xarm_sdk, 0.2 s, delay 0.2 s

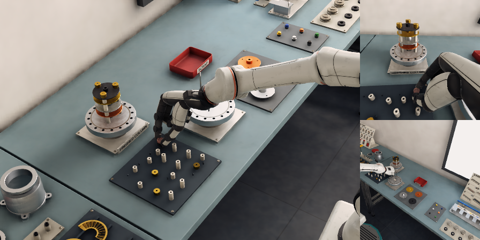R 677 38 24, 23 45 -86, 89 -45 0, 1, tips 21 50 176, 22 83 178, 9 62 98, -14 57 88, -30 57 79. Base. Camera 3 968 1079, 41 -63 -66, -86 -51 -5
arm.set_servo_cartesian([677.3, 38.5, 24.0, 180.0, -30.3, 63.1])
arm.set_gripper_position(7)
arm.move_thumb(21.3, 50.0, 176.3)
arm.move_index(22.4, 83.1, 177.7)
arm.move_middle(9.2, 61.8, 98.0)
arm.move_ring(-13.6, 57.2, 87.5)
arm.move_little(-29.5, 56.9, 78.8)
base.move(0.0, 0.0, 0.0)

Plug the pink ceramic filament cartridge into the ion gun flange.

arm.set_servo_cartesian([675.7, 35.3, 63.9, 179.9, -30.8, 62.7])
arm.set_gripper_position(0)
arm.move_thumb(22.3, 57.0, 174.3)
arm.move_index(23.4, 77.1, 175.7)
arm.move_middle(9.3, 61.8, 91.8)
arm.move_ring(-13.8, 58.4, 81.1)
arm.move_little(-30.1, 58.6, 73.8)
base.move(0.1, 0.1, 0.0)
